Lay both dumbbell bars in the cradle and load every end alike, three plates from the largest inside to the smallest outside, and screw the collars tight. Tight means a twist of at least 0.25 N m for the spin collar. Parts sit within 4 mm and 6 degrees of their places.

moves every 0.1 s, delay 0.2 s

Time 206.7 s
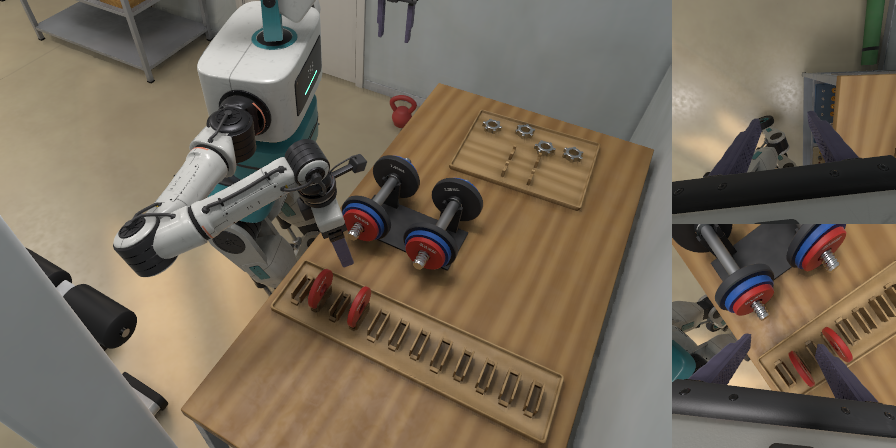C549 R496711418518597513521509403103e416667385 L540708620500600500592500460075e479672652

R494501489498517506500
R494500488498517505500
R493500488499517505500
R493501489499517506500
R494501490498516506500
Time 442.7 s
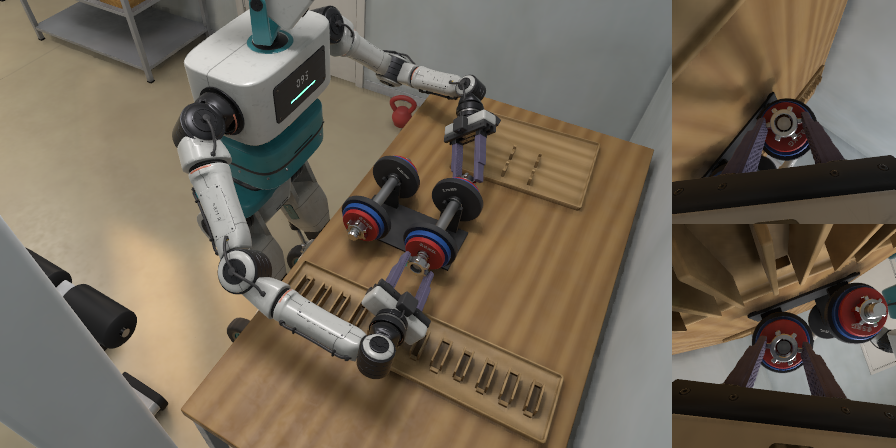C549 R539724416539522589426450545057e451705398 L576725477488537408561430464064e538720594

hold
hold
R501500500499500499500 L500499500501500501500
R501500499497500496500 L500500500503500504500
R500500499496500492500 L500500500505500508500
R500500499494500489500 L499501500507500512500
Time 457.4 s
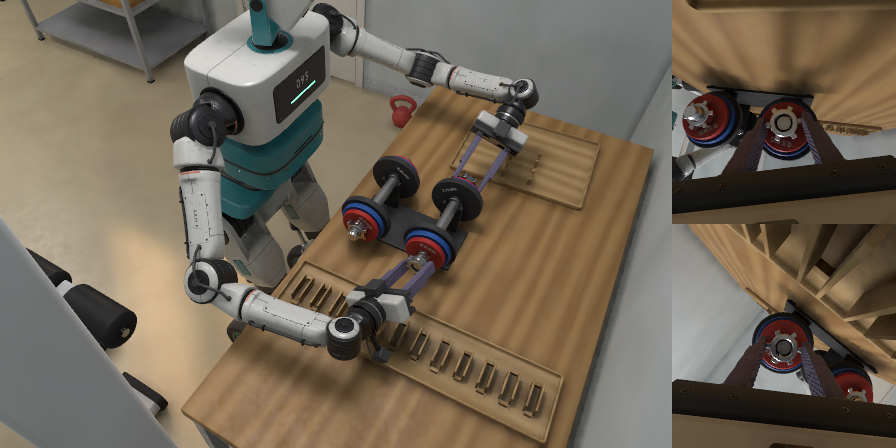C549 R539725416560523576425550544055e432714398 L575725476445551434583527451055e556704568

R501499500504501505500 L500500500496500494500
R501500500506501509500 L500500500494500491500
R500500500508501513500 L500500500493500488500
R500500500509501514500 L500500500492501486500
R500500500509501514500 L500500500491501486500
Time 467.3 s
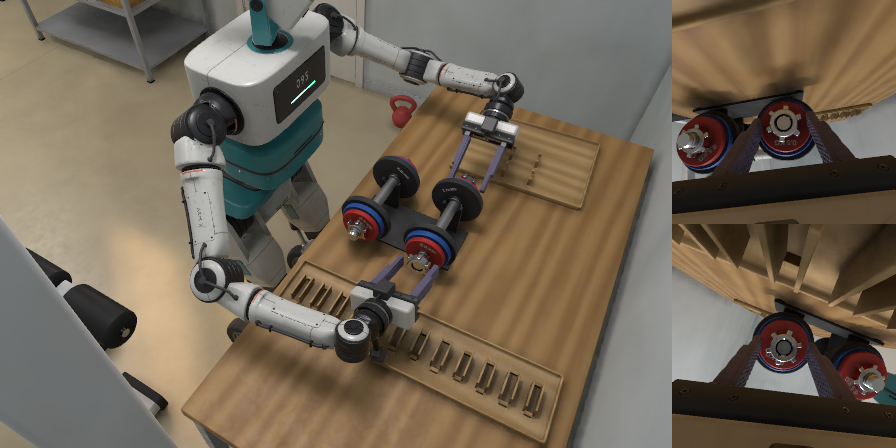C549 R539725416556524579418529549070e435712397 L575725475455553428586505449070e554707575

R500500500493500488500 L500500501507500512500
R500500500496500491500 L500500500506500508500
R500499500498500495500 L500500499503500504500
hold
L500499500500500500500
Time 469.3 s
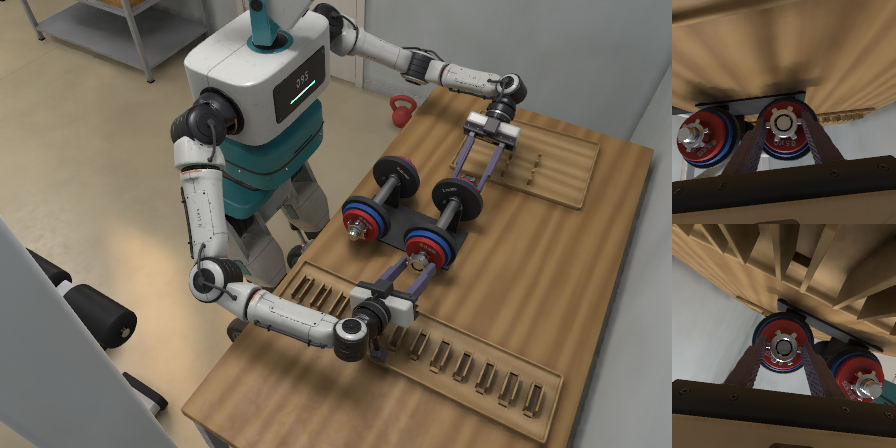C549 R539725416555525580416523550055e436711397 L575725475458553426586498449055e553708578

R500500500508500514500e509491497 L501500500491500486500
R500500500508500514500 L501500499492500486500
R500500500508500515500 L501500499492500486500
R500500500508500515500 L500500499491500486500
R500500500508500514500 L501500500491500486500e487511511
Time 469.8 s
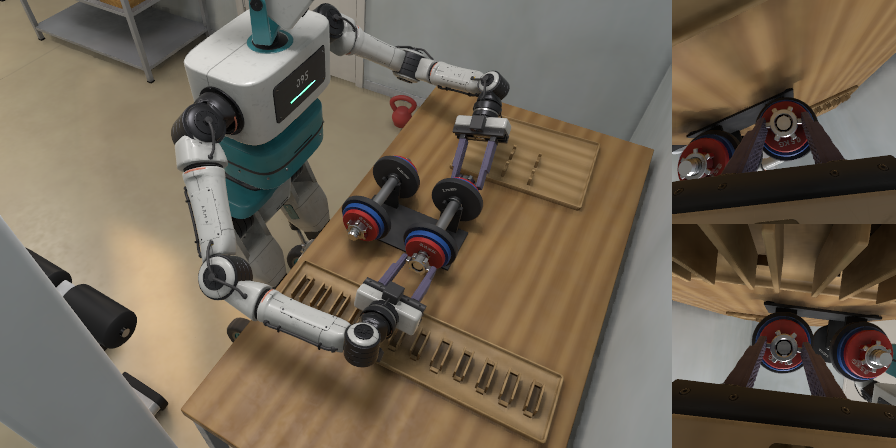C549 R539725416547526584415490551055e442707396 L575725475472550418581466452055e548712586

R500500500509500514500 L501500500491500486500
R500500500509500514500 L501500500491500486500
R500499500508500514500 L501500500492500486500
R500499500507500512500 L501500500493500488500
R500499500505500509500 L501500500495500492500
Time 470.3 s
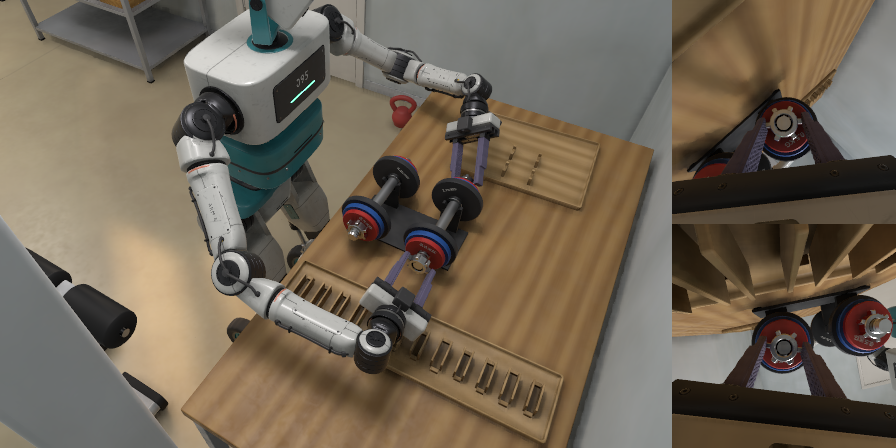C549 R539725417540524588422459547055e449704397 L575725475485541410567437460055e541718592

R500499500503500505500 L500500500497500496500
hold
hold
R500499500500500500515 L500500500500500500515
hold
hold
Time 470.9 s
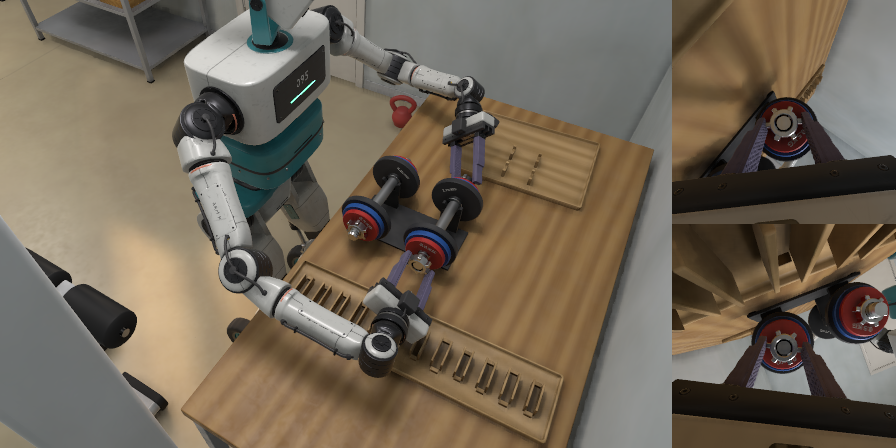C549 R539724417538523590426450544055e451704397 L575725475488538408562430464055e539719594

hold
hold
hold
R500502500499500499500 L500500500500500501500
R500501500498500496500 L500500500502500504500
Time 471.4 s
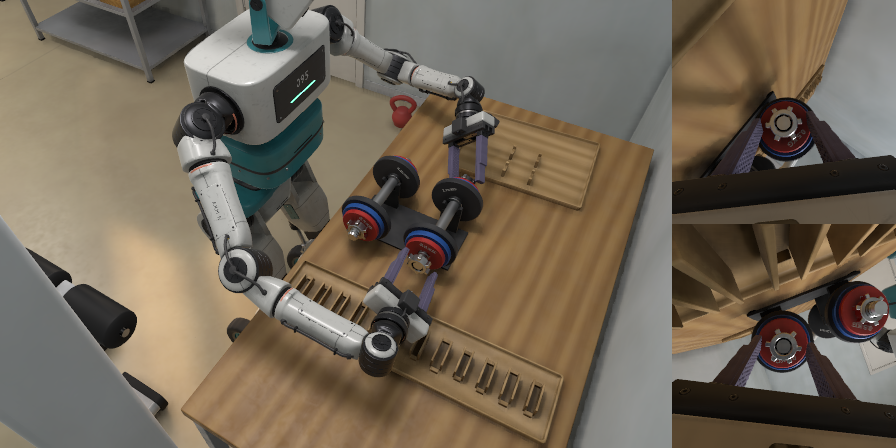C549 R539724417538522590426450544070e451704397 L575725475488538408562430464070e539719594

R500500500496500492500 L500500500505500508500
R500501500493500489500 L500500500507500511500
R500501499492500486500 L500500500508500514500
R500500500492500485500 L499500500509500515500
R500500500491500486500 L499500500509500514500
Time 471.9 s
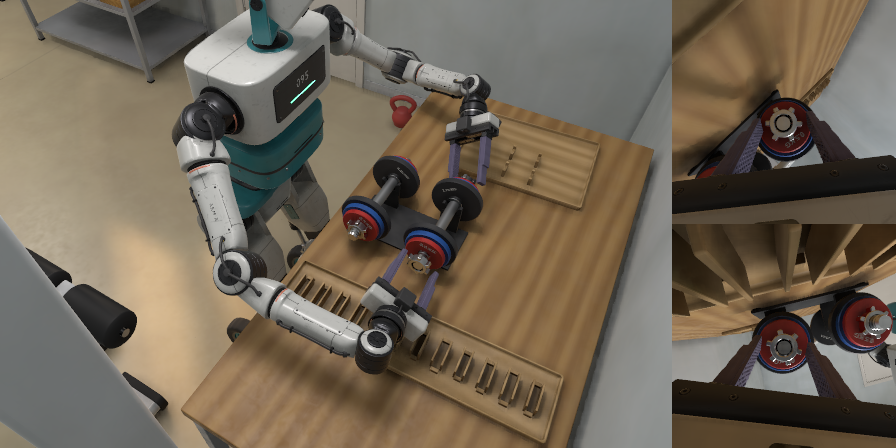C549 R539724417542524587419468548070e447705397 L575725475482544412572445458070e543716591

R500500499491500486500 L499500500508500514500
R500500499492500485500 L500500501508500514500
R500500500492500485500 L501500501509500514500
R500500500492500486500 L499500500509500514500
R500500500492500486500e488503499 L499500500509500514500
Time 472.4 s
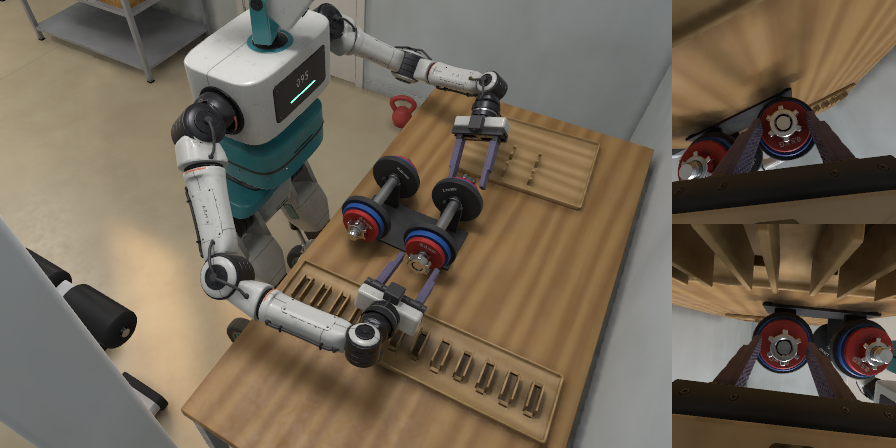C549 R539725416550526583414500551070e440709397 L575725475468551420583475451070e549711584

R500500500492500486500 L499500500509500515500
R500500500492500486500 L500500501508500514500
R500500500492500485500 L500500501508500514500
R500500499491500485500 L500500500509500514500
R500500499492500487500 L499500499508500513500
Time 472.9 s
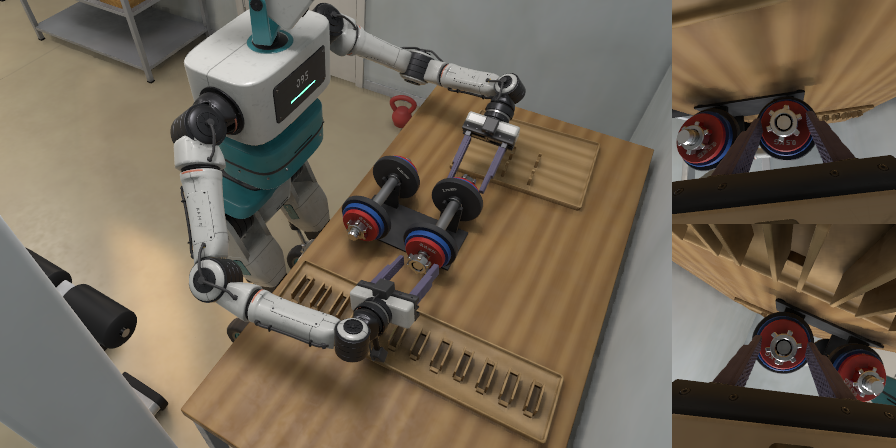C549 R539725417557524579419532549070e434711397 L574725476453553429586508449070e554707575

R501500500494500490500 L499500500506500510500
R501500501496500493500 L500500501504500507500
R500500500 L500500500502500503500
hold
hold
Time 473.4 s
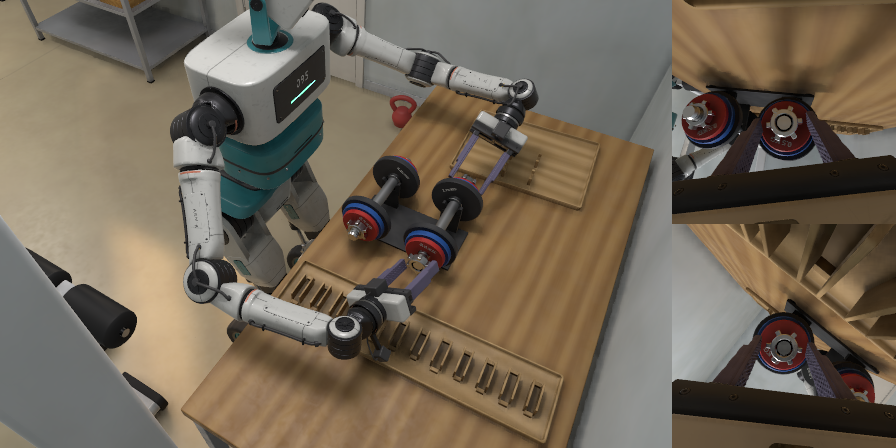C549 R539725416561522576426550545070e432714398 L574725475444551434583527451070e556704568

R500500500500500500460 L501500500500500500460
R500500500500500500460 L501500501500500500460
R500500500500500500460 L500500500500500500460
R500500500500500500460
R500500500500500500490
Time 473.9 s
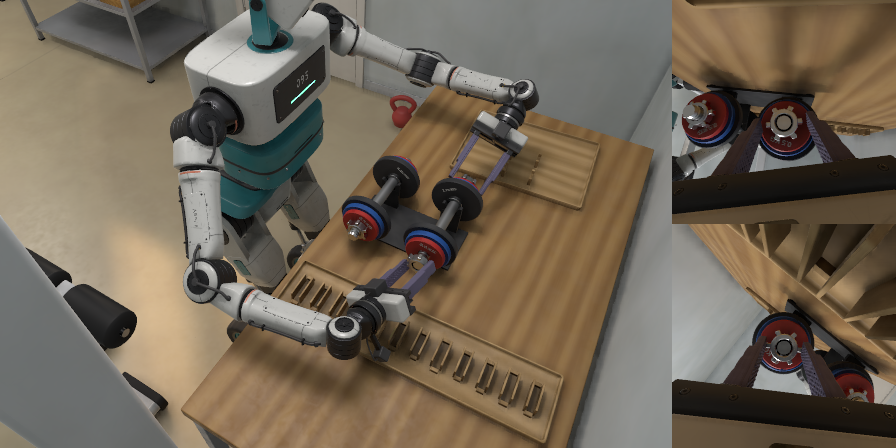C549 R539725416561522576426550545055e432714398 L574725475444551434583527451070e556704568

R500500500500500500490 L499500500500500500490
R500500500501500501490 L500500500499500498490
R500500500503500504500 L500500500498500496490
R500500500505500508500 L500500500496500493500
R499500500507500511500 L500500500493500489500
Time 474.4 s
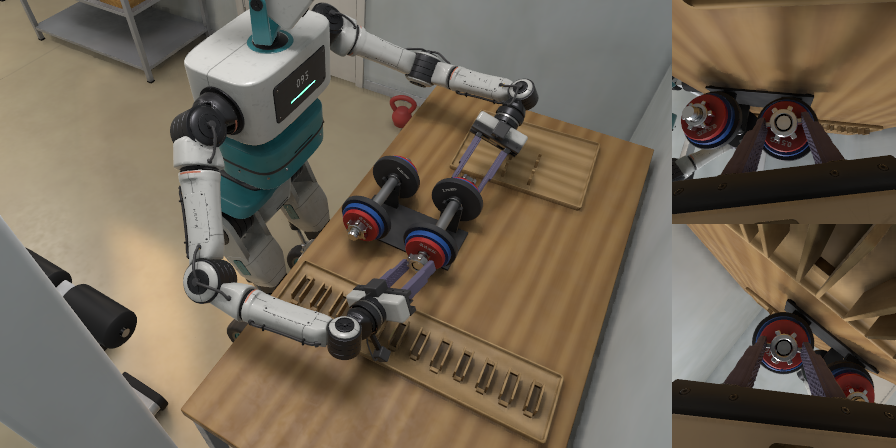C549 R539725416560523577424547545055e432713398 L574725475446551434584524450055e556704569

R499500500508500514500 L500500499492500486500
R500500500509500515500 L500500499491500486500
R500500500509500514500 L500500499491500486500
R500500500508500514500 L500500499491500486500
R500500500508500514500 L500500499491500486500
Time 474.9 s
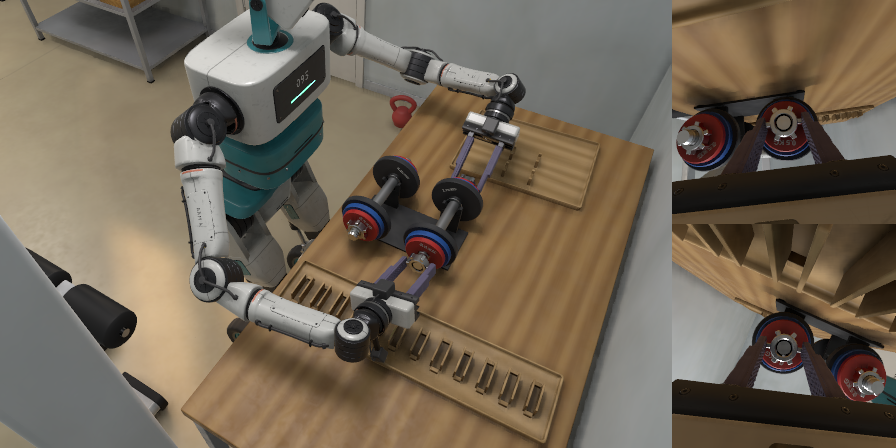C549 R539725416554525580416519550055e437710397 L574725475459553425586494449055e553708578

R500499500509500514500 L500500499492500486500
R500499500509500515500 L500500499492500486500
R500499500509500515500 L500500499491500486500
R500499500508500514500 L500500499491500486500
R499499500508500514500 L500500499491500486500
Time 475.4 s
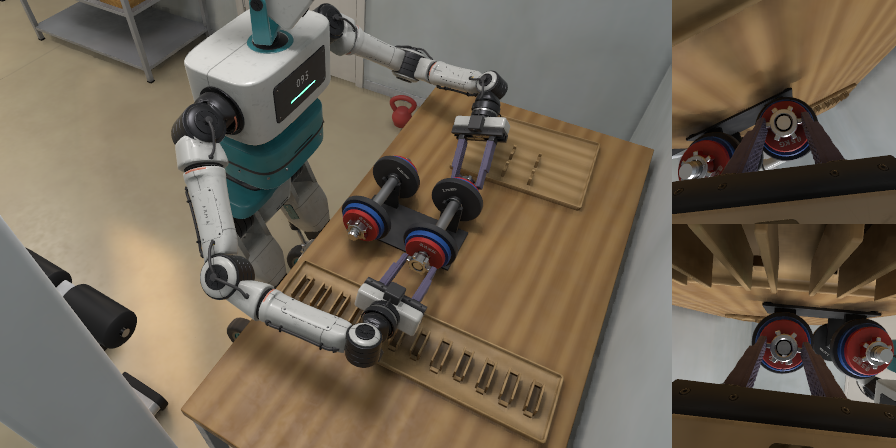C549 R539725417547526585415486551055e443707397 L574725475474549417580463453055e547713587

R499499500509500514500 L501500499491500486500e487512509
R500499501509500514500 L501500499491500486500
R500499500508500513500 L501500499492500487500
R500499500506500510500 L501500499494500490500
R500499500504500506500 L501501499496500494500
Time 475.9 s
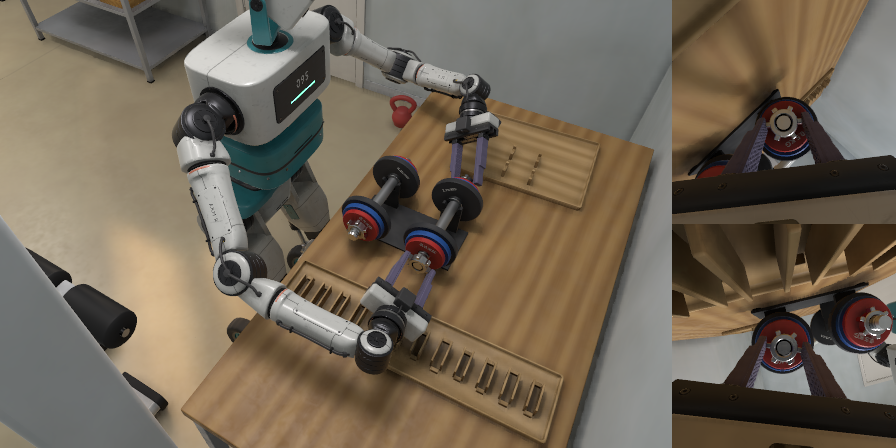C549 R539725417540523589423456546055e449705397 L574725475486540410566435461055e541718593

R500499500502500503500 L501501499498500497500
hold
hold
L500500500
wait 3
R500499500500500500515 L500500500500500500515
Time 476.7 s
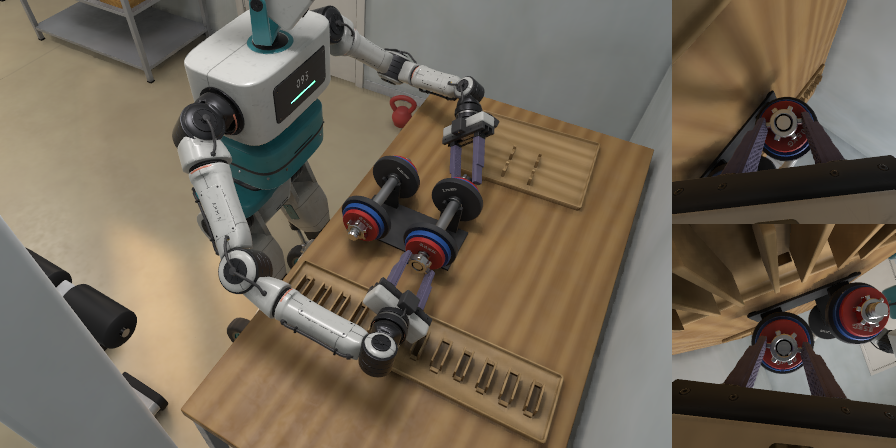C549 R539725417539523589426450545055e451704398 L574725475488538408561430464055e539719594

hold
hold
hold
hold
hold
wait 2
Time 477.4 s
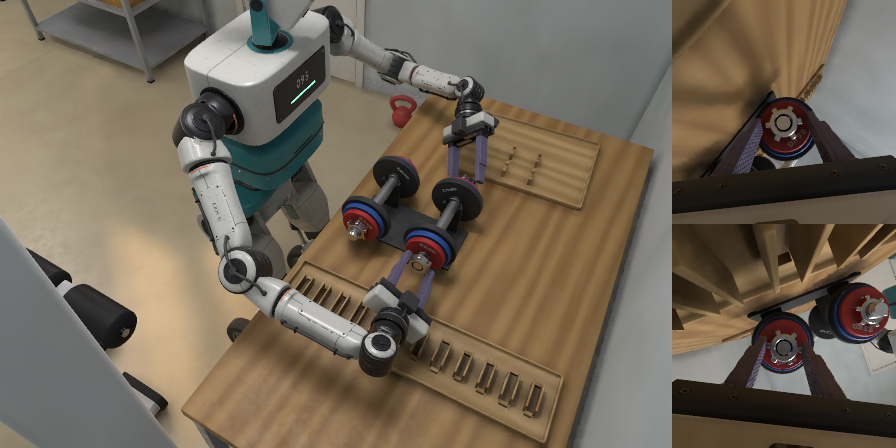C549 R539724417539523589426450545057e451704398 L575725475488538408561430464070e539719594

R500502500500500500500 L500500500500500501500
R500501500498500497500 L500500499502500504500
R499501500496500493500 L500500499504500507500
R499501499494500489500 L500500499506500511500
R500501499492500487500 L500501500508500513500
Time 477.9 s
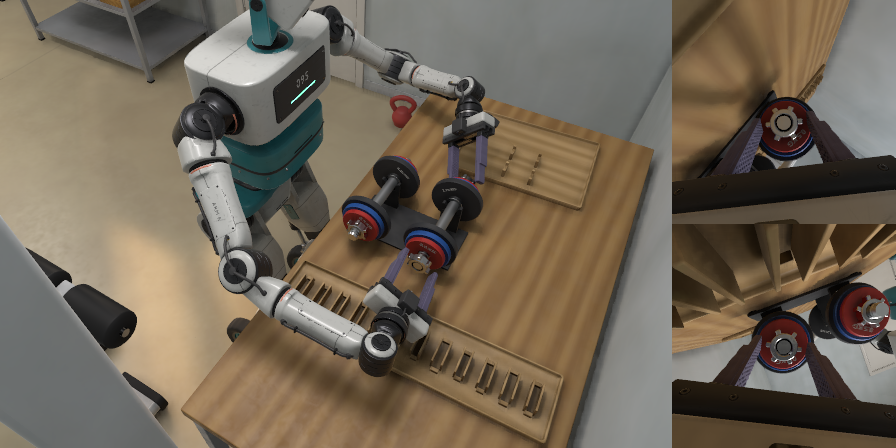C549 R539724417539523589424454546070e450705397 L575725475487539409564433462070e540718593

R501500499491500486500 L500501501509500514500
R500500500491500485500 L500501501509500515500
R500500500492500485500 L500500500509500515500
R500501500492500486500 L499500500509500514500
R500500499492500486500 L499500500508500514500
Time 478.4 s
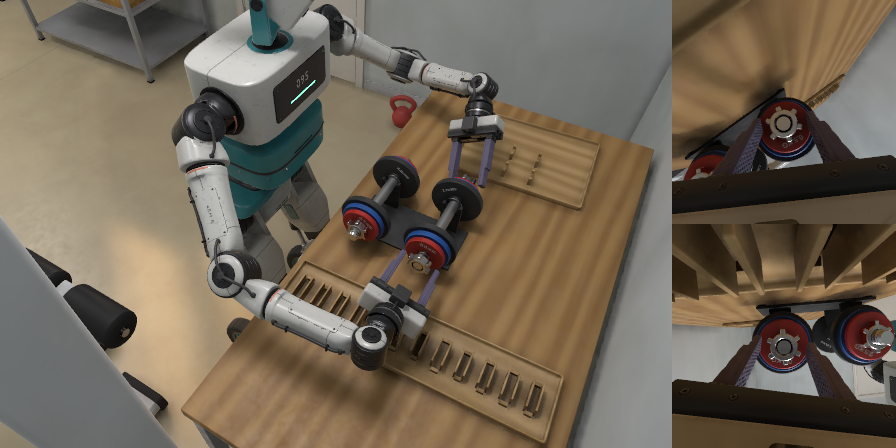C549 R539725417546526585415483551070e443708397 L575725475475548416579459454070e547713587

R500499499492500486500 L499500500508500514500
R501500500492500486500 L500500500509500514500
R501500500492500485500 L500499500509500514500
R500500499491500485500 L499500500509500514500
R500501500491500486500 L499500500509500514500
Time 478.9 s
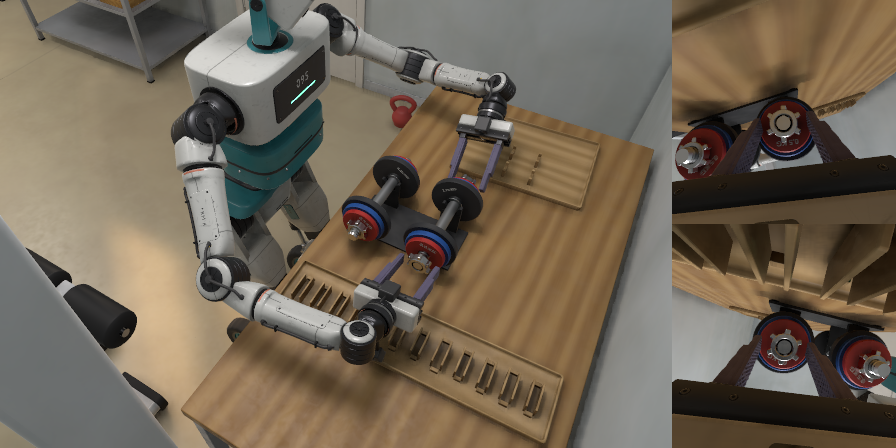C549 R539725416553525581415515551070e438711397 L574725475461552424586490449070e552709578

R500500500492500486500 L499500500509500514500
R500500500492500486500 L499500500508500513500
R500500500494500489500e493502501 L500500500506500511500
R500500500496500493500 L500499500504500508500
R500500500498500496500
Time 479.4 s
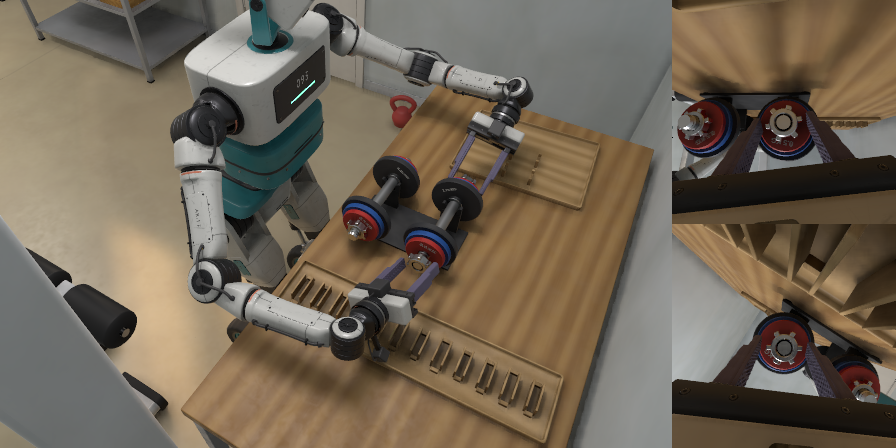C549 R539725416560523577423545546070e433714399 L574725475447552433584521450070e556704569

L500501500501500500500
hold
R500500501500500501460 L500500500500500500460
R500500500500500500460 L500500500500500500460
R500500500500500500460 L500500500500500500460
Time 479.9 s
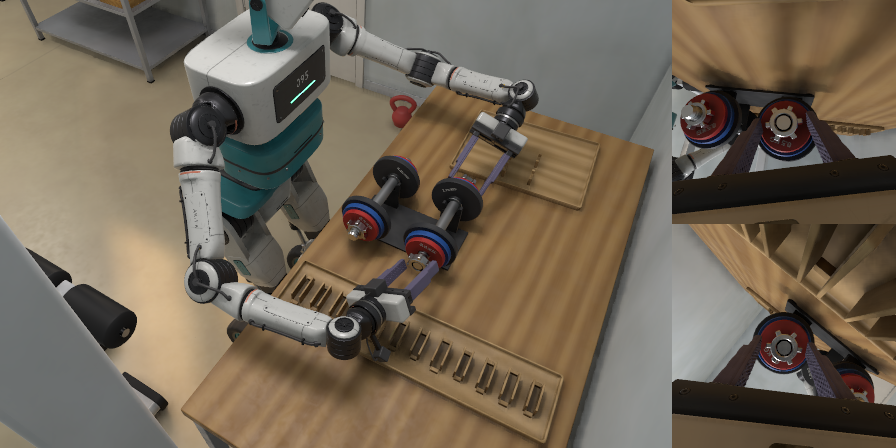C549 R539725416561522576426550545070e432714399 L574725475444551435583527451070e556704568

hold
R500500500500500500460 L500500500500500500460
R500500500500500500490 L500500500500500500490
R500500500500500501490 L500500500500500499490
R500500500502500503490 L500500500498500497490
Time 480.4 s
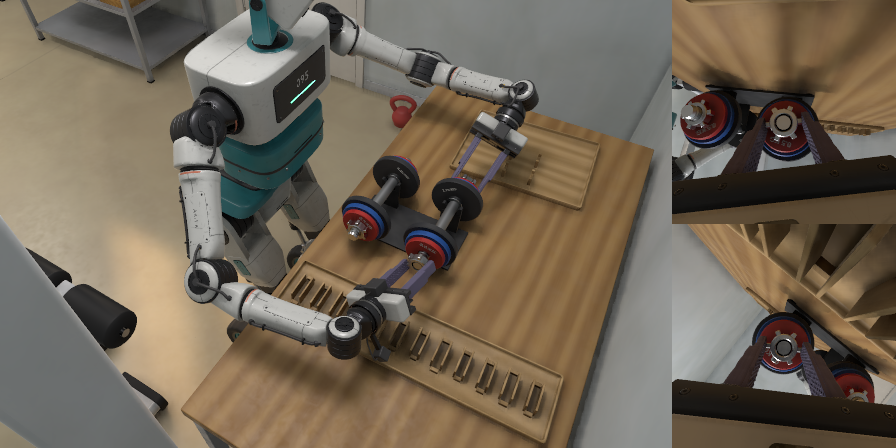C549 R539725416561522576426550545055e432714399 L574725475444551435583527451056e556704568

R500500500504500507500 L500500500496500493500
R500500500506500511500 L501500500494500489500
R500500500508500513500 L501500500492500487500
R500500500509500514500 L501500500491500486500
R500500500509500515500 L501500500491500486500
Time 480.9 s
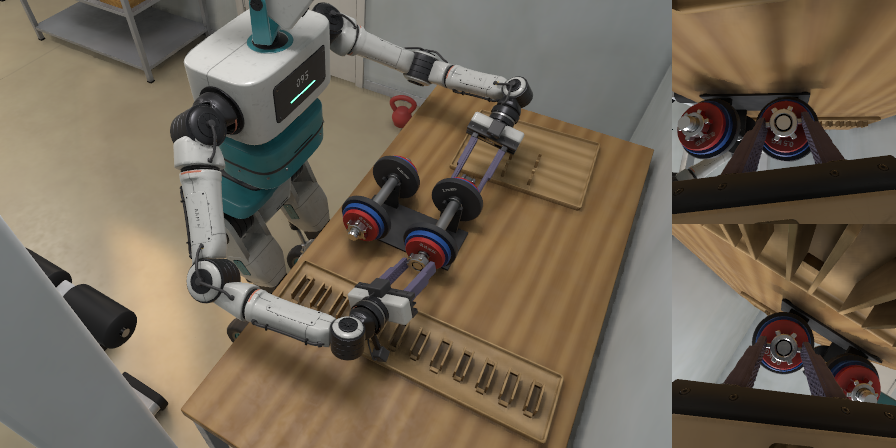C549 R539725417557524578419534549055e435712398 L574725475453553430586509449056e555706574

R500500500509500515500 L501500500491500486500
R500500500508500514500 L501500500491500486500
R500500500508500514500 L501500500491500486500
R499500500509500514500 L501500500491500486500
R500500500509500514500 L501500500491500486500
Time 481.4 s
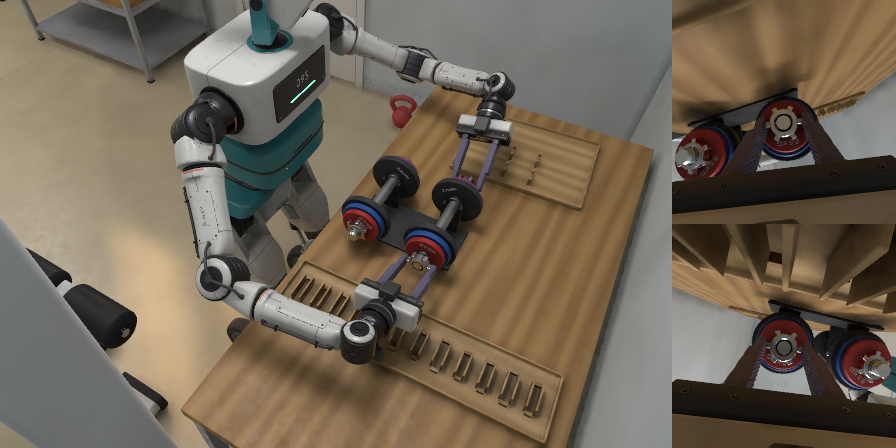C549 R539725417550526583414501551055e440709397 L574725474468551421583476450056e550710583

R500500500508500515500 L501500500491500486500
R500500501508500515500 L501500500491500486500
R499499501508500514500 L501499500492500486500e488511510
R499499501508500514500 L501499500492500486500
R500499500508500514500 L501499500492500487500
